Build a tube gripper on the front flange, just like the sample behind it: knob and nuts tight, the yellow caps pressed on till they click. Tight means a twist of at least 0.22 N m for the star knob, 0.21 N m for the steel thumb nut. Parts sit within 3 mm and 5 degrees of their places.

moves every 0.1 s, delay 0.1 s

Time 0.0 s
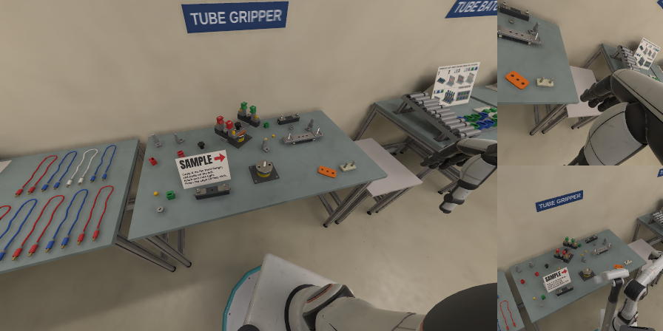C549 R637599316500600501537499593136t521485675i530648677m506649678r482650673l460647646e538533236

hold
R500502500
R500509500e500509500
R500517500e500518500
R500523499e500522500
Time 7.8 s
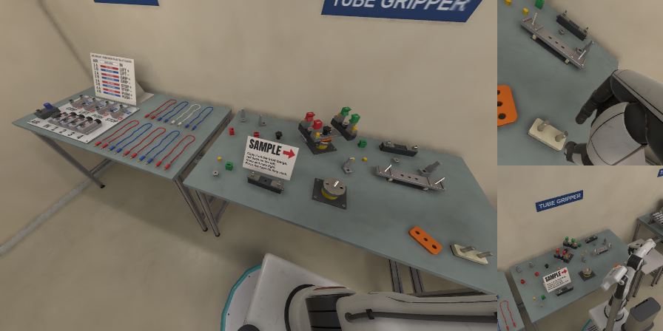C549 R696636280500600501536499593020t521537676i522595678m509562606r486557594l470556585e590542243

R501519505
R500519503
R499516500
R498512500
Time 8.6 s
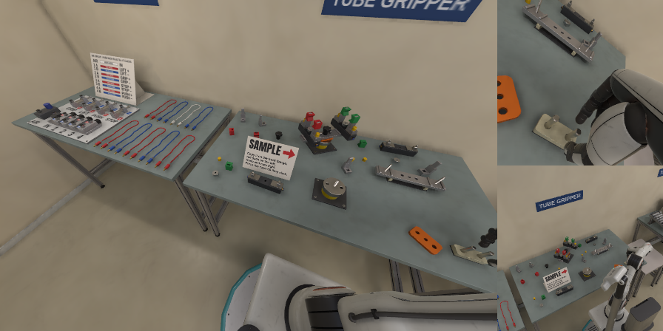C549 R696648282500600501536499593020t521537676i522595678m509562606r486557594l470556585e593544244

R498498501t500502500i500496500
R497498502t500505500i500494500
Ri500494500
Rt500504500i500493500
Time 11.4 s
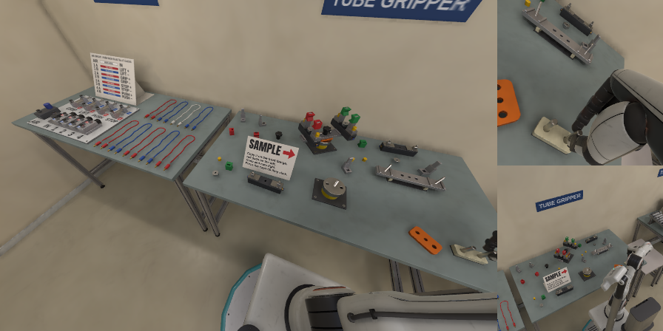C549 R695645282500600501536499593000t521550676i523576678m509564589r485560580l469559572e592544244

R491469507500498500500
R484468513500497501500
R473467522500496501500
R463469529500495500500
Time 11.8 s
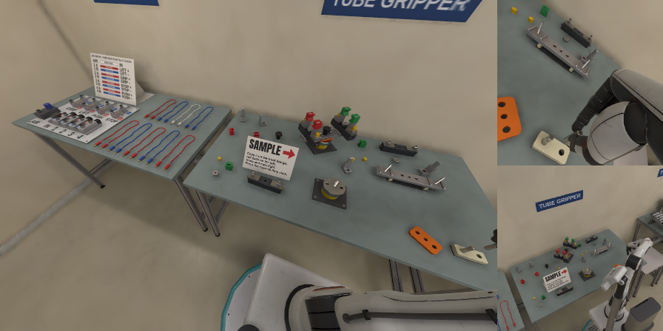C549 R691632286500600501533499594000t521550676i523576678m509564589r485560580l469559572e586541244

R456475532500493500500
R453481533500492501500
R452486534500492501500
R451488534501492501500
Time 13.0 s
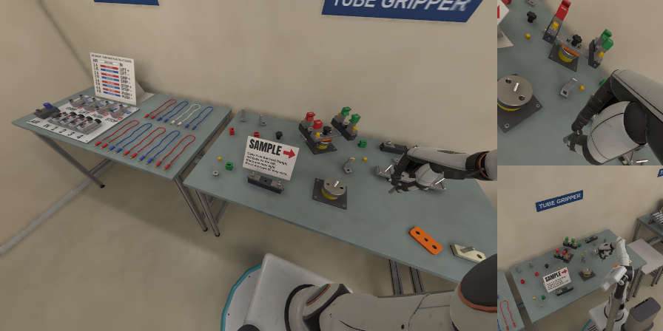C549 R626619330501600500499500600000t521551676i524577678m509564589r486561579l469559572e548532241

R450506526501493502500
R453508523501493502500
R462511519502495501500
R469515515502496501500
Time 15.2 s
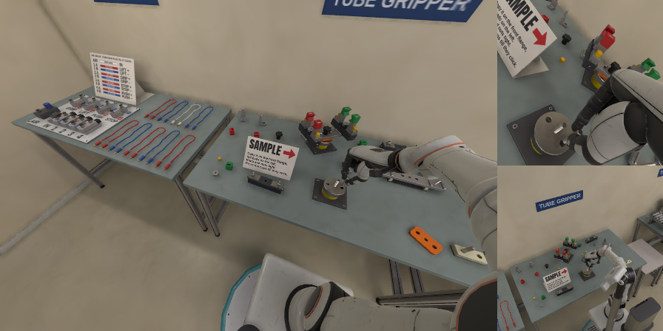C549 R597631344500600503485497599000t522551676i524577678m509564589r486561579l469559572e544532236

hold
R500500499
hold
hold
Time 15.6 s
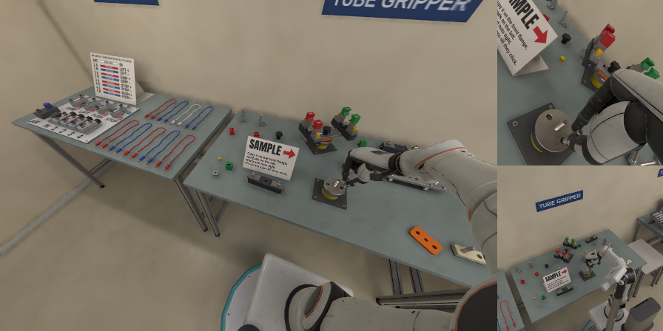C549 R598632343500600504485496599000t522551676i524577678m509564589r486561579l469559572e544532236

hold
R500501500501500500500
R499503500502500500500
R499505499
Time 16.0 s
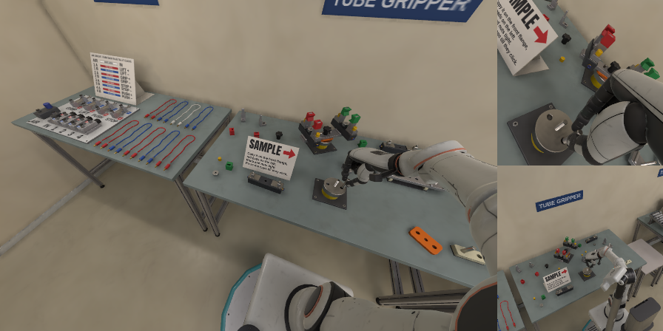C549 R598633343500600505485495599000t522551676i524577678m509564589r486561579l469559572e544532236

R499506499
R499506499
R500505499
R501505499
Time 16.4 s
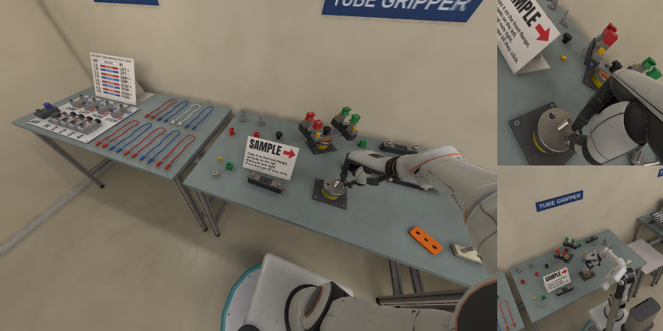C549 R597636343500600505485495599000t522551676i524577678m509564589r486561579l469559572e545532237

R501506499t502511497i501488496
R500505499t502506498i501493497
R500504499
R500505499t501507498i501493498
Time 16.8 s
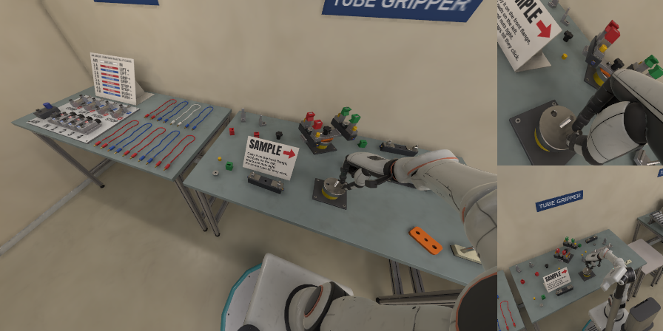C549 R597638343500600506485495599000t523550676i523577678m509564589r486561579l469559572e545532238

R500506499t501509498i501492498
R500499500t501510497i501490497
Rt501510497i502489496
Rt500510497i502488496
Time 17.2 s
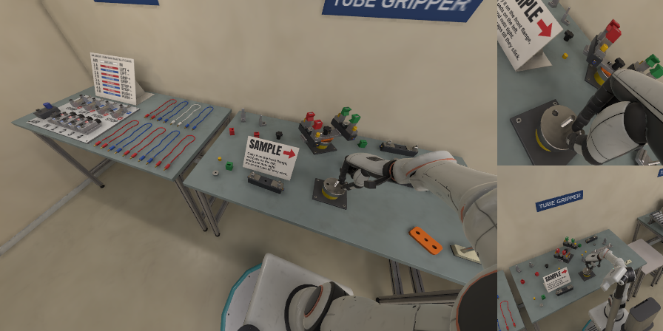C549 R597638343500600505485495599000t524552676i523577678m509564589r486561579l469559572e546532238

R500498499
hold
hold
Rt500507498i501492497
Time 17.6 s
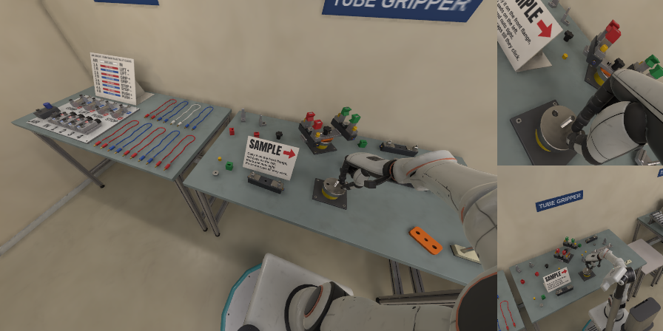C549 R597638343500600505485495599000t524552676i524576678m509564589r486561579l469559572e546532238

R501498499t500502499i500498499
R501497499t500499500i500501500
Rt500498500i500501500
R501497499t500498500i500502500
R501497500t500497500i500502500
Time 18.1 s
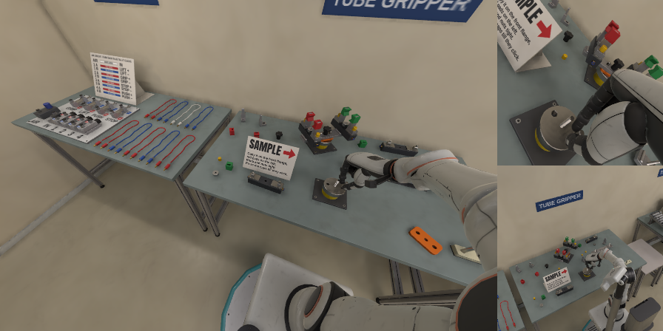C549 R597638343500600506485495599000t524550676i524578678m509564589r486561579l469559572e545532237

R501494500t499494500i499509499m500500503r500499502l500499502
R501490499t498490500i497516499m500498507r500498506l501498505
R504485497t498492501i498512500m500496508r500498504l500498504
R509482495500501500500t499496501m500500507r500498508l501498507
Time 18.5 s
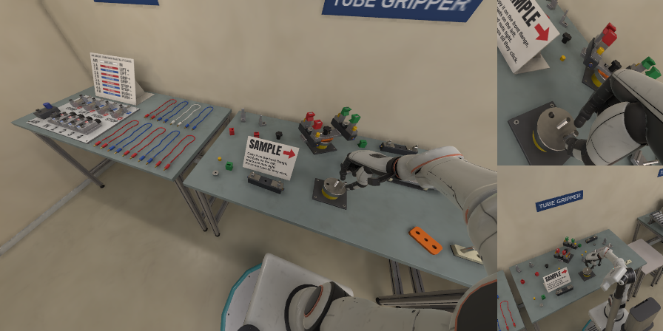C549 R598634342500600506485494599013t523542676i522590677m509562594r486559584l469557576e545532237

R518482491499503500500t499500501i500500501m500501506r500500506l501499505
R527484486499505500500t499501500m500501506r500500505l501500504
R537486482499506500500m500500503r500500503l501500502
R544488478499507500500m499500503r500500503l500500503
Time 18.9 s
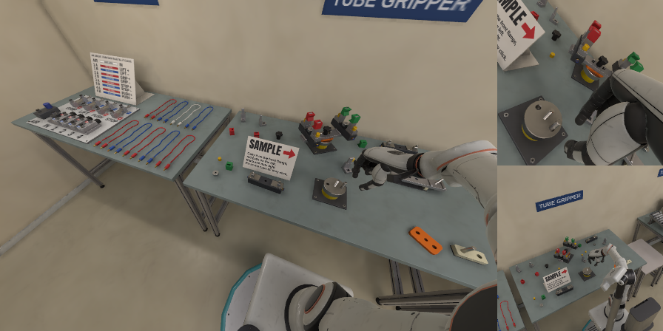C549 R607627338501600505491495599016t522540677i522593678m509562602r486558590l469556582e543532236

R550491472499508500500m499500503r500499502
R553493467498508500500r500499502l501499502
R553495466498508500500
R553496467498508500500m500500501
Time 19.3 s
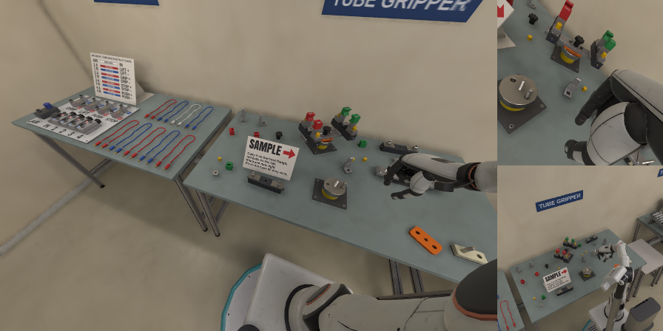C549 R629623325500600505502495600015t521541677i522593678m509562605r486557594l470555585e546532240

R552497466498509500500
R549499465498509499500
R549502464498508499500
R550504464498508499500
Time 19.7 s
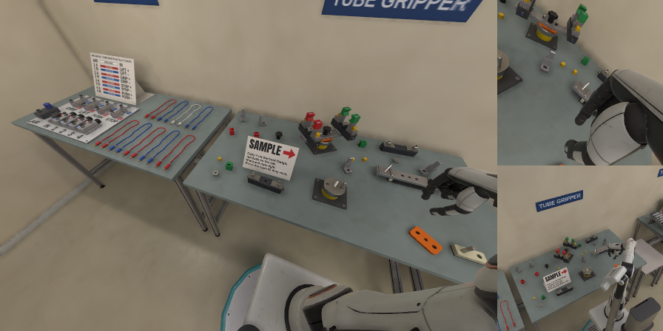C549 R652622310500600504515497599015t521541677i522593678m509562605r486557594l470555585e555532244

R549506464498508499500
R548508462498509499500
R543510466498508499500
R538511471499507499500
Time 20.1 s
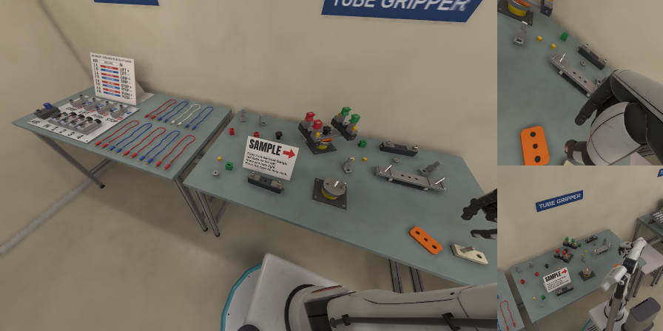C549 R673625294500600502528498596015t521541677i522593678m509562605r486557594l470555585e569534245

R530514475499506499500
R522516479499504499500
R514516486499503499500
R508516491499502499500
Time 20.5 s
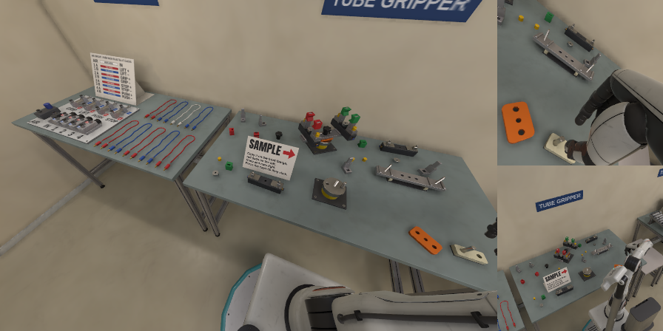C549 R685631283499600501535499594015t521541677i522593678m509562605r486557594l470555585e579538244

R503513496
R500508499
hold
hold
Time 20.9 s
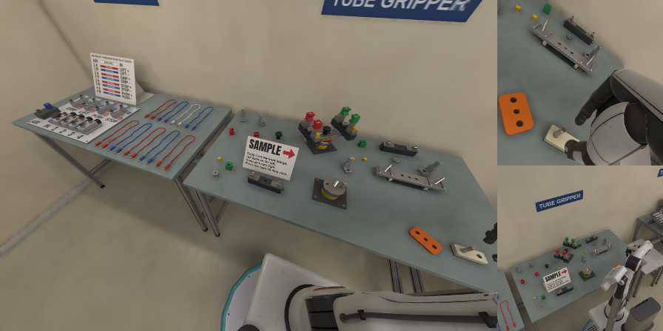C549 R687636282500600501536499593015t521541677i522593678m509562605r486557594l470555585e582539243

R499499500
R499500500
hold
hold
R498502503t500497500i499502500
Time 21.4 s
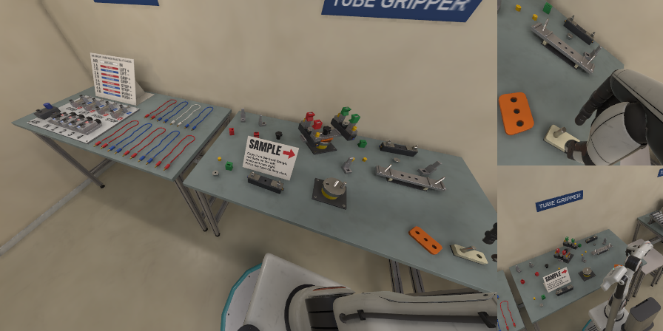C549 R687636282500600501536499593015t521541677i522593678m509562605r486557594l470555585e582539243

R497507506
R497514508
R498518507
R499518504
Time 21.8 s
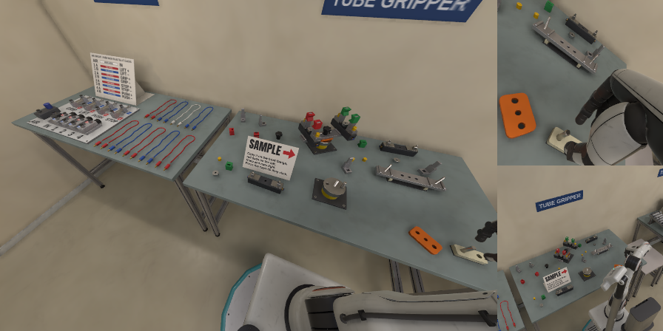C549 R686641284500600500536500593019t521538677i521594678m509562606r486557594l470555585e583539244

R500515502
R499511501
R498507500
R498503500
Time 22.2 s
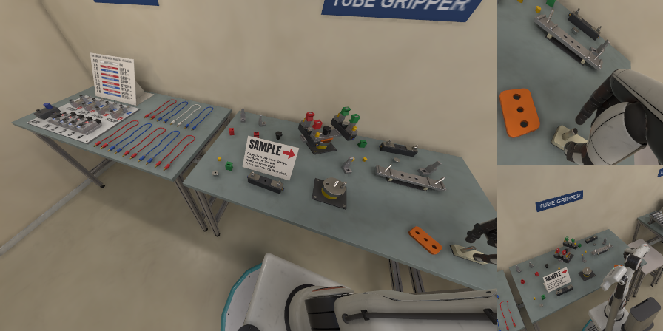C549 R686647285500600500536500593019t521538677i521594678m509562606r486557594l470555585e585540244

hold
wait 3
R500499499t500504500i500495500
R500498499t500506500i500493500
Rt500506500i500493500
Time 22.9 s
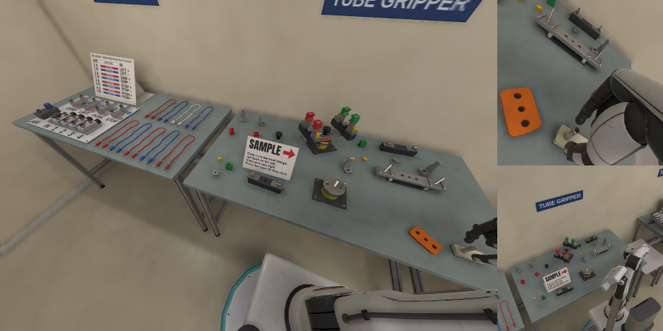C549 R686648285500600501536499593018t521538677i521593679m509562606r486557594l470555585e586540244

Rt500505500i501493500
Rt500505500i501493500
Rt500505500i501493500
Rt500505500i501493500
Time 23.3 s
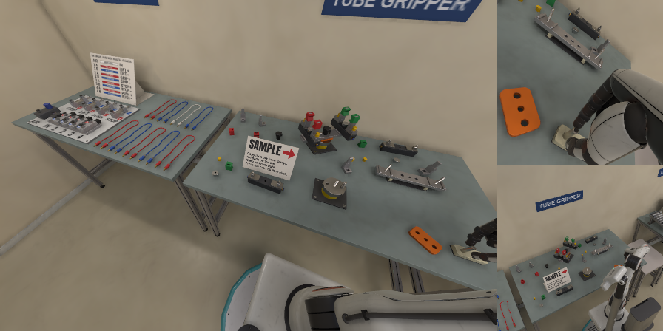C549 R686648285500600501536499593007t521545677i522585679m509562606r486557594l470555585e586540244

Rt500505500i501493500
Rt500505500
Rt500506498i501492497m500500499r500500499l500501499
Rt501511496i502486495m500500496r500500496l500500497
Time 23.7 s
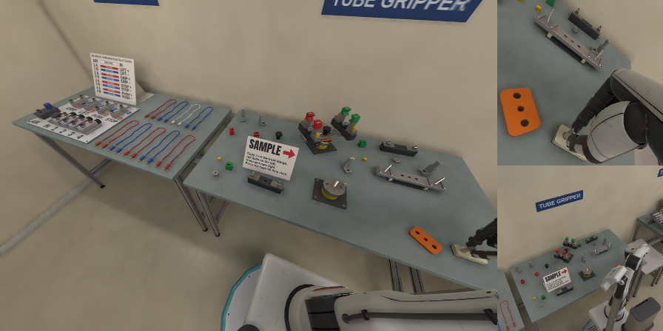C549 R686647285500600501536499593000t521550677i523579680m509562606r486557594l470555585e586540244

Rt502517493i503481492m500499495l501500496
Rt502518494i503482493m500500495r500500496l501501496
Rt501519494i503481493m500500495r500500496l501501496
Rt501516496i503484495m500500496r500500496l501501496
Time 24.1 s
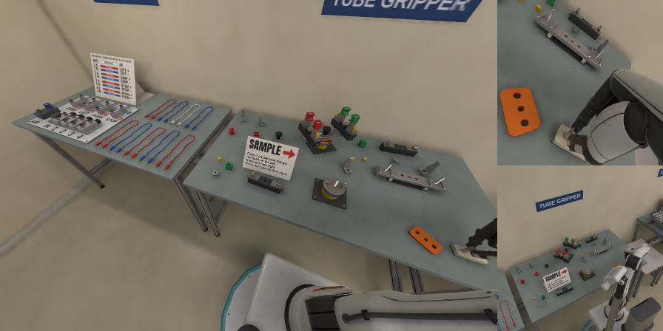C549 R686648285500600501536499593000t522551676i523576679m509561600r486557590l470556581e586540244

Rt501510498i502489497m500500496r500501496l500501497
Rt501509498m501500496r500501496l500501497
R498499500m501500496r500501496l500501497
Ri501489496m500500496r500501496l500501497
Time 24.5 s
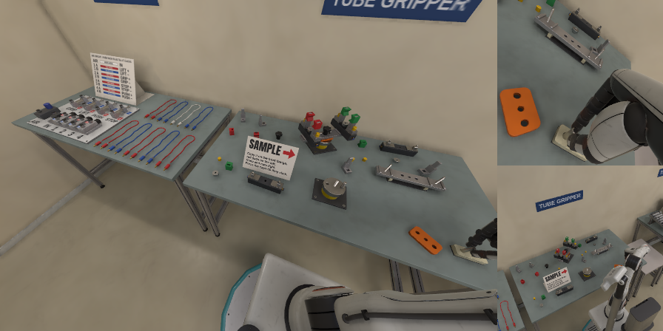C549 R686648285500600501536499593000t521551677i523577679m509562595r486558584l470557576e586540244

hold
Rm500501497r499502498l500501498
hold
Rt501505499i501495499m500501500r500501500
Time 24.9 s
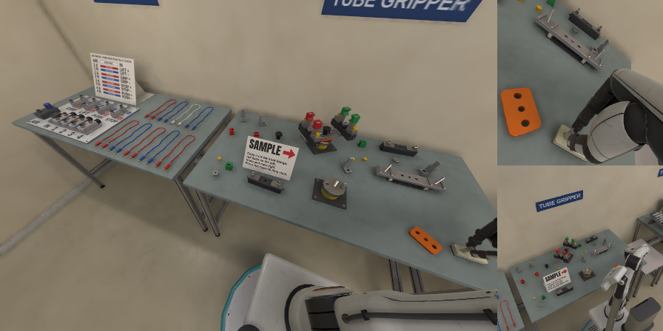C549 R686648285500600501536499593000t521551677i523577679m509562590r486559580l469559573e585540244

Rt500499500i500499500m500499502r501499501l500499501
Ri500501500
Rt500498500
Rt500498500i500502500
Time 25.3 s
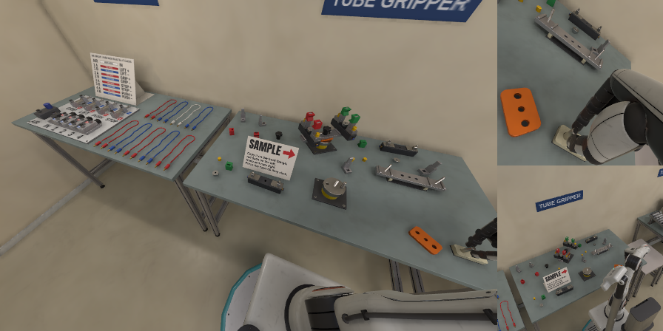C549 R686647285500600501536499593000t521549677i523578679m509562592r487559581l469558573e585540244

Rt500498500i499503500
Rt501493500i499511499m500500503r499499503l501498503
Rt501493499i499512499m500500507r499501506l501498507
Rt500496499i499508499m500500505r499499507
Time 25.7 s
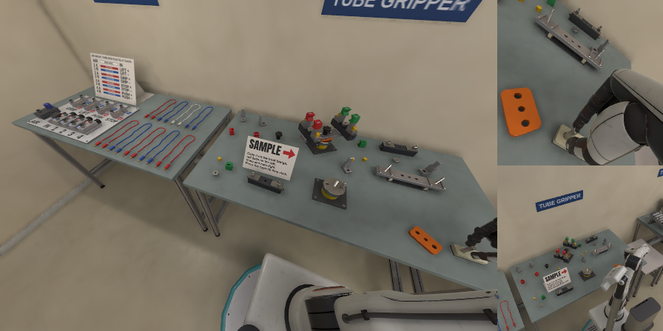C549 R686648285500600501536499593005t521545677i522582679m509562593r487558582l469557574e585540244

Rt500500499m500500503r500499504
Rt500501500m499500503r500500503l501500502
Rr500500503l501500502
Rm500500503r500500503l500500502
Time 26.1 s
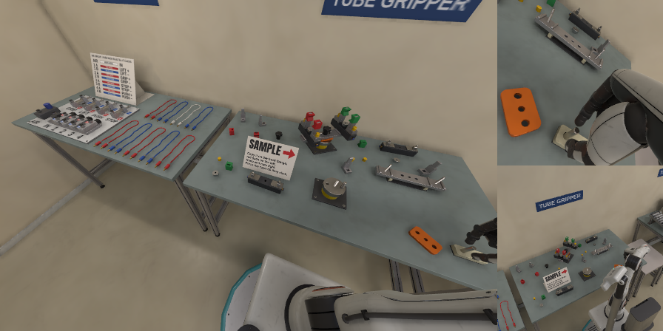C549 R686648285500600501536499593013t521542676i522590678m509561600r486558589l470556581e585540244

R498499500t500501500m500500503r500500503l500500503
R497498500m500500503r500500503
R496498500m500500503
Rm500501503r500499501
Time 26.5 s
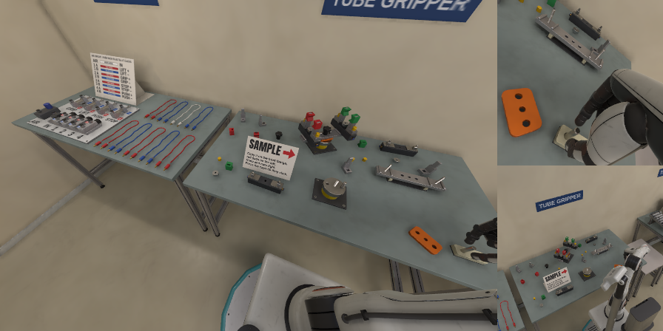C549 R685647285500600501536499593012t521543676i522591678m509561603r486558593l469556584e585540244

R498499500
hold
hold
R499500500t500502500i500498500
R499502501t500504500i501495500
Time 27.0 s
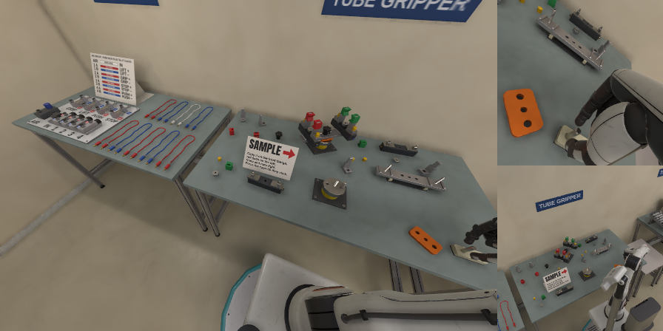C549 R685647285500600501536499593012t521543676i522591678m509562605r486557594l470556584e584540244

hold
Rt500504500i500495500
Rt500503500i500496500
Rt500503500i500495500
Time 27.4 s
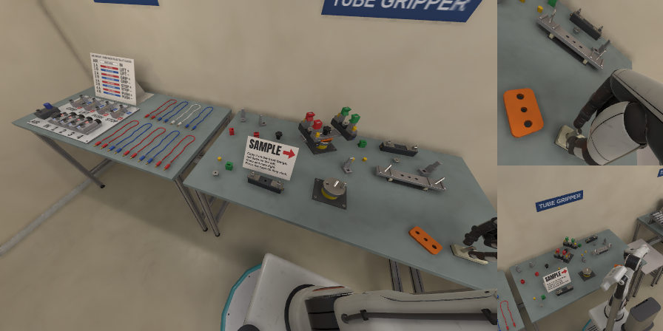C549 R685648285500600501536499593004t522548676i522585678m509562605r486557594l470556584e585540244

R500499500t500503500i501495500
Rt500504500i501495500
Rt499499500i500499500
Rt500506498i501493497m500500499r500500498l501500499
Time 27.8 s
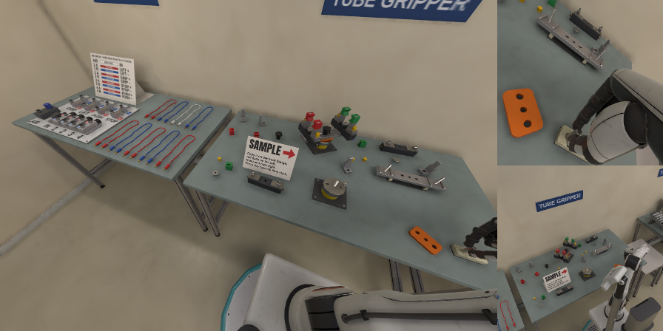C549 R685648285500600501536499593000t522550677i523580679m509562605r486557594l470556584e585540244

Rt501513496i502487495m500499495r500500496l501500496
Rt502519494i503483494r500500496
Rm500500495r500500496l501501496
Ri503483494m500500495r500500496l501501496
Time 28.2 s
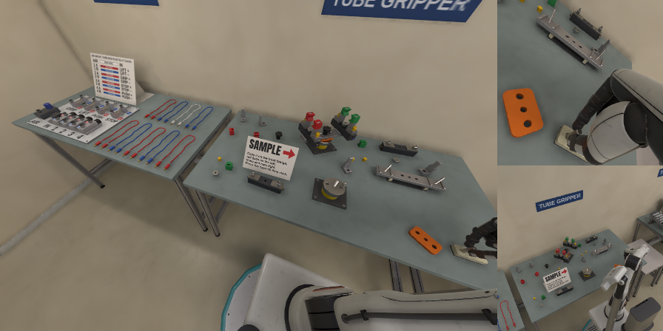C549 R685648285500600501536499593000t522552676i523579678m509561601r486557590l470556581e585540244

R499498500r500500496
R499493499m500500496r500501496l500501497
R499487499m500500496r500501496l500501497
R498480501
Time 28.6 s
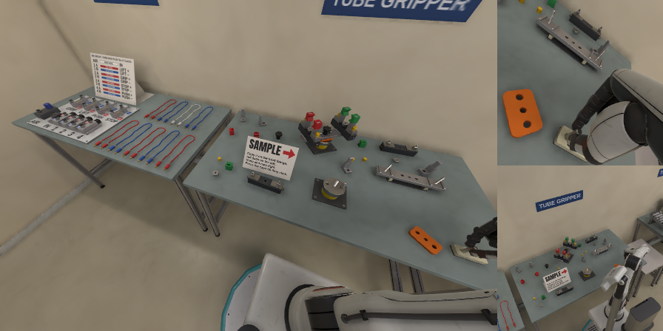C549 R685646285500600501536499593000t522552676i524578678m509562595r486557585l470557576e584540244

R495476504m500500496r499501497l500501497
R489477512500498500500
R481478519500496500500m500501497r499502498
R470480525500495500500
